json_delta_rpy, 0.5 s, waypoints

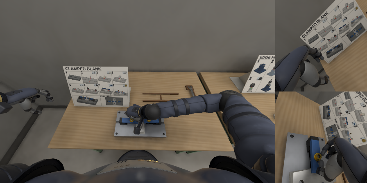R 356 28 81, -1 2 -100, 55 83 1, 5, tips 15 32 107, 18 61 109, 7 44 72, -10 41 63, -22 41 57. L 352 429 272, 0 0 -100, -98 18 0, 49, tips 15 -15 124, 24 -78 125, 6 -79 125, -10 -40 66, -21 -39 60. Base. Camera 125 -2 680, 59 -1 -80, -1 -100 0

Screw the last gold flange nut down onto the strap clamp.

{"right": {"position": {"x": -3.1, "y": 2.7, "z": 0.0}, "rotation": {"roll": 0.1, "pitch": 0.1, "yaw": 0.1}, "grip": 0.05, "thumb": {"thumb_x": -9.7, "thumb_y": 1.6, "thumb_z": -0.1}, "index": {"index_x": 11.2, "index_y": -0.8, "index_z": 0.1}, "middle": {"middle_x": 0.0, "middle_y": 0.0, "middle_z": 0.1}, "ring": {"ring_x": 0.0, "ring_y": 0.0, "ring_z": -0.3}, "little": {"little_x": 0.5, "little_y": 0.0, "little_z": -0.4}}, "left": {"position": {"x": -0.8, "y": 0.9, "z": -0.1}, "rotation": {"roll": -0.1, "pitch": 0.0, "yaw": -0.2}, "thumb": {"thumb_x": 0.1, "thumb_y": -0.1, "thumb_z": 0.0}, "index": {"index_x": -0.1, "index_y": 0.0, "index_z": -0.1}, "middle": {"middle_x": -0.1, "middle_y": 0.2, "middle_z": 0.0}, "ring": {"ring_x": 0.0, "ring_y": -0.1, "ring_z": -0.5}, "little": {"little_x": 0.2, "little_y": 0.2, "little_z": 0.2}}, "base": {"forward": -0.1, "left": 0.0, "turn_left": 0.0}}
